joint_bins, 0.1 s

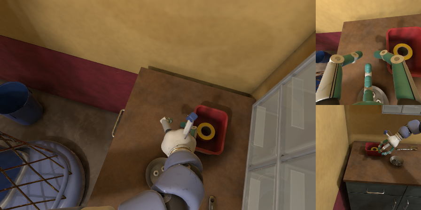R joints -9 14 -12 15 27 -32 60, 694 335 114, -16 69 -70, 81 -31 -49, 33, tips 0 -25 146, 21 12 147, -21 12 147. Torso joints 689. Camera 659 111 731, -6 41 -91, 96 28 7

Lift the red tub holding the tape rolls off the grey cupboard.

131 128 128 127 129 130 134 59 128 128 128 128 128 128 128 128 128 128
